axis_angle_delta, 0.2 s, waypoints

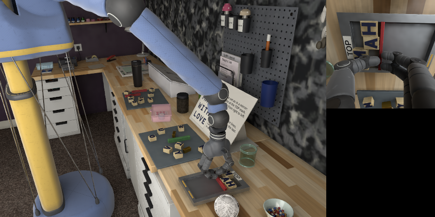R 524 -911 768, 0 0 -100, -98 19 0, 1, tips 0 -13 159, 15 10 161, -15 10 161. Base. Camera -36 -1573 1460, 41 82 -41, 89 -46 -4

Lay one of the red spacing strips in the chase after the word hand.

position: 0.1 0.1 -0.2; rotation: 0.04 0.05 1.00 1.9; gripper: 0.6; thumb: 0.0 -0.3 0.0; index: 0.0 0.3 0.0; middle: 0.0 0.3 0.0
base: 0.0 0.0 0.0
